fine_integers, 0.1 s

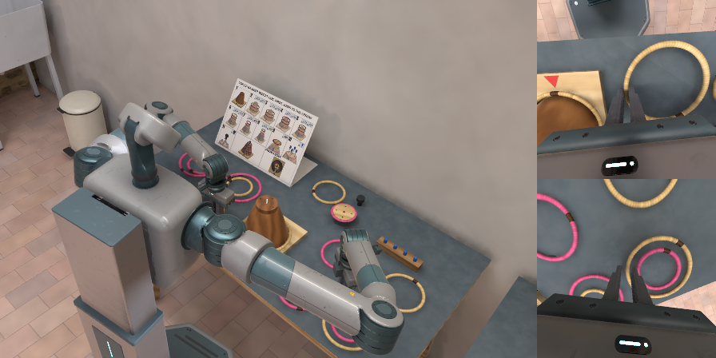R 349 -493 45, 0 0 -100, -71 -71 0, 21. L 390 39 30, 0 0 -100, 6 100 0, 11. Base. Camera -625 -791 1410, 64 39 -67, 55 -83 4
34892,-49319,4463,28998,-12029,-37,2113,38954,3891,3003,-948,-31371,-22,1144,0,0,0

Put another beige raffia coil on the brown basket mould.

34884,-49328,4457,29001,-12032,-34,2113,39567,3246,7531,2609,-31265,-33,7,-3,3,1
